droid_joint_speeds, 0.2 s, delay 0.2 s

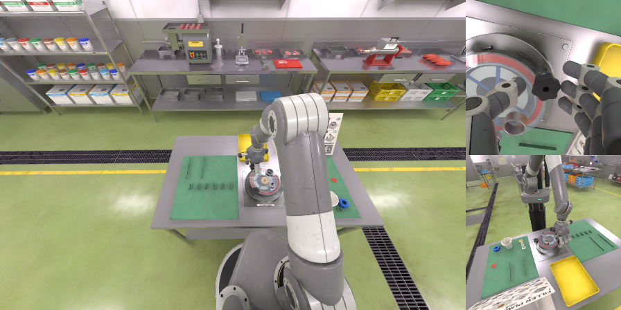R joints -37 43 -7 102 -2 41 -20, 530 286 114, 0 0 -100, 83 56 0, 51, tips 0 -38 176, 30 35 178, 0 36 178, -30 36 178. Torso joints 906. Base. Camera 8 187 911, 55 25 -80, 41 -91 0

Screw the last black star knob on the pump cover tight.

[0.39, 0.01, 0.49, 0.00, -0.58, 0.01, -1.57, 0.67, 0.000, 0.000, 0.000, 0.000, 0.000, 0.000, 0.000, 0.000, 0.000, 0.000, 0.000, 0.000, 0.000, 0.000, 0.000, 0.00]
